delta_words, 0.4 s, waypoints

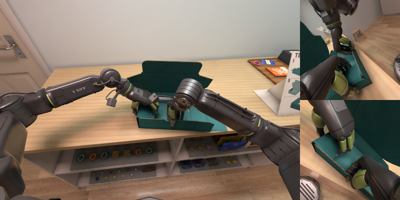R 95 479 329, 1 96 -28, -6 28 96, 0, tips 16 39 124, 23 52 125, 4 51 125, -13 48 121, -28 49 109. L -21 471 374, 10 100 0, -100 10 1, 65, tips 15 -7 124, 21 -86 125, 3 -87 125, -12 -85 122, -28 -85 110. Base. Head 12 46. Camera 1383, 0 72 69, 100 0 0

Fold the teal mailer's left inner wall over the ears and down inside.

R left 1 down 4 near 1 tipaway 0t503531485i497486493m500493497r501496498l500500500 L left 6 down 10 near 1 cw 1 tipleft 4 close 48t502467495i500520498m501513499r500507500l500506499 B500500500 E500500
